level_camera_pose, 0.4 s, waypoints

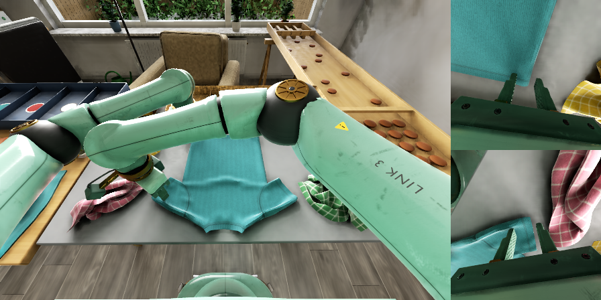R -192 410 174, 0 100 -1, -84 1 55, 40. L -124 411 396, 0 100 10, -100 0 -1, 35. Base. Head 0 52. Camera 1205, 0 78 62, 100 0 0
R452603293500600499416501555040 L469603349500600510400500499035 B500500500 E500500

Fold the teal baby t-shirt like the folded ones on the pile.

R453606293500600500416500555034 L470606349500600510400500499029
